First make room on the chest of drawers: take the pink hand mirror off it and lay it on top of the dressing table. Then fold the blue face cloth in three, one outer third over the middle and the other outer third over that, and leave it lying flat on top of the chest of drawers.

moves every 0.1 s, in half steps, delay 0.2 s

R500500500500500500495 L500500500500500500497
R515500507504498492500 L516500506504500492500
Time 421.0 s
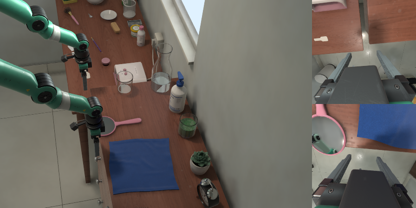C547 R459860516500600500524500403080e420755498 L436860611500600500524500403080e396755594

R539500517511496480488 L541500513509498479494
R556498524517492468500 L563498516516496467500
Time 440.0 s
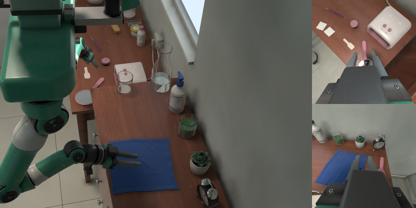C547 R504810468583550525529500404025e402782420 L441865653521588542589500455042e425790570

R500444500e500442500 L500444500e500442500
R500448500e500442500 L500448500e500442503
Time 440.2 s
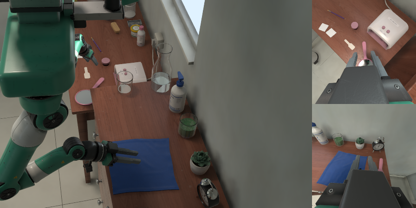C547 R504806468583550525529500404025e402777420 L441861653521588542589500455042e425785570

R500456500e497444500 L500456500e499442506
R500470500e498458501 L500470500e499456506
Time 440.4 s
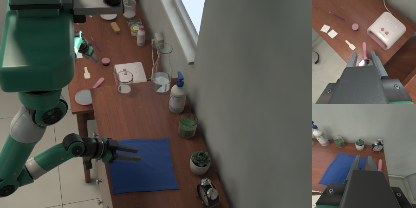C547 R504801468583550525529500404025e402773420 L441856653521588542589500455042e425780570

hold
hold
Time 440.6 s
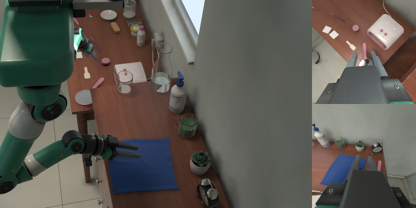C547 R504798468583550525529500404025e402768420 L441853653521588542589500455042e425776570

hold
hold
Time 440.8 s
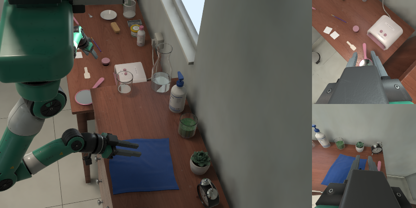C547 R504797468583550525529500404025e401767420 L441852653521588542589500454042e425775570

R493516500500498503500 L503498493505502497500
R487538502499496506500 L507498483513504494497
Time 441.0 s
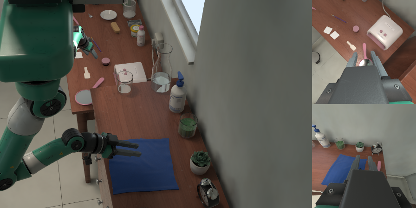C547 R504797468583550525529500404025e401767420 L441852653521588542589500454042e425775570

R477566502497492510500 L516496454517508490500
R471584501495490513500 L526496423520512491500
